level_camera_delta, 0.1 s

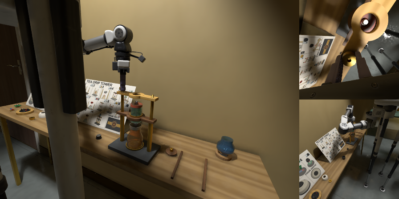R -116 132 633, 0 100 0, 25 0 -97, 27. Base. Camera 432, 2 28 96, 100 -6 0

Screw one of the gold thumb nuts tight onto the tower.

R500500500500502500515 B500500500
